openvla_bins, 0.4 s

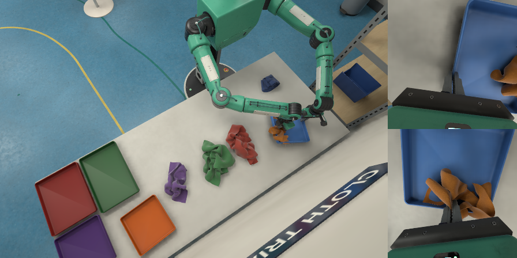R 507 -16 1248, 1 35 94, 38 86 -33, 2. L 681 -58 1301, -4 37 93, -100 5 -7, 4. Base. Camera 2015, -1 -35 -94

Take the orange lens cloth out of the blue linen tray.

129 131 134 128 128 128 0 128 128 128 128 128 128 1 128 128 128
